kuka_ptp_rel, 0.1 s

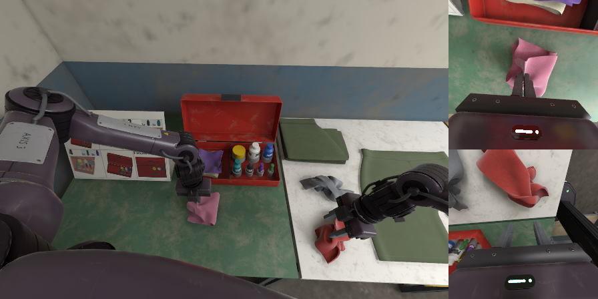R joints 83 61 -109 106 -59 3 27, 407 -237 133, -7 24 -97, -96 -26 0, 44. L joints 80 46 -118 104 -56 -15 -19, 391 209 68, 0 0 -100, 26 -96 0, 2. Torso joints 854. Base. Head 17 52. Camera 128 22 758, 59 18 -79, 30 -96 0

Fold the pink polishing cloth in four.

L: PTP_REL {A1 0.23, A2 0.14, A3 0.15, A4 0.29, A5 -0.33, A6 0.08, A7 0.17}
L: GRIP(3.0)
